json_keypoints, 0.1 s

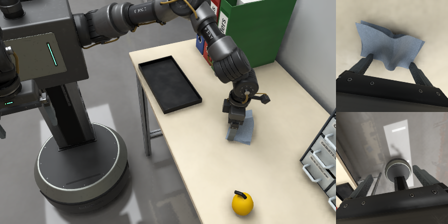R 506 14 250, 0 0 -100, 0 -100 0, 110. L 517 614 16, -1 -1 -100, 86 -51 -1, 100. Camera 1011 196 769, -62 22 -75, 34 94 0
{"right": {"points": [505.6, 14.0, 370.1, 505.6, 78.9, 250.0, 505.6, -51.1, 250.1]}, "left": {"points": [518.8, 615.3, 136.4, 569.1, 583.7, 16.1, 465.6, 644.5, 16.7]}}

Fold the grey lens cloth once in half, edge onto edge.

{"right": {"points": [505.6, 14.1, 370.0, 505.6, 79.0, 250.0, 505.6, -51.0, 250.0]}, "left": {"points": [519.0, 615.6, 139.5, 569.3, 584.0, 19.2, 465.7, 644.8, 19.9]}}
